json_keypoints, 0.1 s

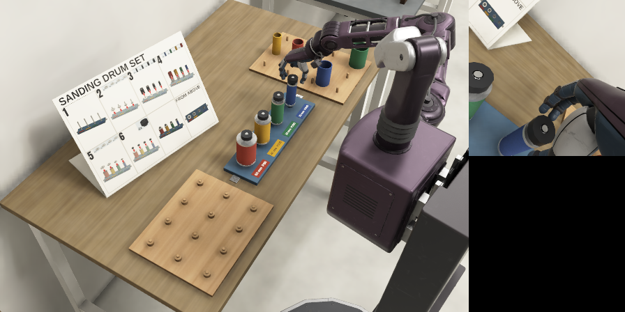R 505 -359 117, 0 1 -100, 99 17 0, 43, tips 9 12 104, 22 67 105, 5 68 105, -8 34 50, -18 33 45. Base. Camera -155 659 1107, 44 -50 -74, -75 -66 0
{"arm": {"points": [505.4, -360.4, 237.1, 473.5, -364.3, 117.2, 536.0, -353.7, 117.0], "thumb": [9.0, 11.6, 103.8], "index": [21.8, 67.2, 105.0], "middle": [5.1, 68.0, 105.0], "ring": [-8.0, 34.0, 49.5], "little": [-18.1, 33.4, 45.3]}, "base": [0.0, 0.0, 0.000]}

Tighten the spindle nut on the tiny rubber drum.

{"arm": {"points": [505.4, -360.6, 237.3, 473.1, -364.5, 117.4, 536.3, -353.8, 117.2], "thumb": [11.7, 11.1, 104.6], "index": [20.1, 68.2, 105.7], "middle": [5.1, 67.8, 105.5], "ring": [-8.9, 34.0, 51.6], "little": [-18.1, 32.6, 49.0]}}
